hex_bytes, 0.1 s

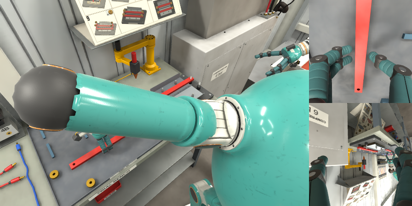R 526 532 728, -83 56 2, -2 0 -100, 126, tips 0 -75 146, 12 74 147, -12 74 147. L -202 649 369, 2 100 -2, -62 3 79, 31, tips 0 25 145, 12 -24 147, -12 -24 147. Base. Camera 683, 0 74 67, 100 0 0

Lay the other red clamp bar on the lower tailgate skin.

8008008008008008000008008008008008008008008008007FF80080C800800800C11800800800800800800800800800800800800
